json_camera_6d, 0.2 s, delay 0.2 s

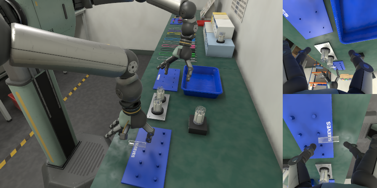R -20 159 665, 6 75 65, -97 -10 21, 76, tips 0 -48 145, 23 103 129, 0 46 147, -23 102 129. L 182 -99 926, -20 93 30, 80 33 -50, 105, tips 0 62 145, 23 -102 129, 0 -61 147, -23 -102 129. Base. Camera 568, -3 -81 -58
{"right": {"position": [-0.020, 0.159, 0.665], "rotation": [-0.221, 0.649, -0.727, -0.973, -0.100, 0.207], "gripper": 0.076, "thumb": [0.000, -0.048, 0.145], "index": [0.023, 0.103, 0.129], "middle": [0.000, 0.046, 0.147], "ring": [-0.023, 0.102, 0.129]}, "left": {"position": [0.182, -0.099, 0.926], "rotation": [0.565, -0.140, 0.813, 0.801, 0.331, -0.499], "gripper": 0.105, "thumb": [0.000, 0.062, 0.145], "index": [0.023, -0.102, 0.129], "middle": [0.000, -0.061, 0.147], "ring": [-0.023, -0.102, 0.129]}, "base": [0.000, 0.000, 0.000]}

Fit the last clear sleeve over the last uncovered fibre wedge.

{"right": {"position": [-0.026, 0.159, 0.664], "rotation": [-0.439, 0.647, -0.624, -0.894, -0.245, 0.374], "gripper": 0.047, "thumb": [0.000, -0.034, 0.145], "index": [0.023, 0.103, 0.129], "middle": [0.000, 0.028, 0.147], "ring": [-0.023, 0.103, 0.129]}, "left": {"position": [0.182, -0.099, 0.926], "rotation": [0.565, -0.141, 0.813, 0.801, 0.331, -0.499], "gripper": 0.106, "thumb": [0.000, 0.063, 0.145], "index": [0.023, -0.102, 0.129], "middle": [0.000, -0.061, 0.147], "ring": [-0.023, -0.102, 0.129]}, "base": [0.000, 0.000, 0.000]}
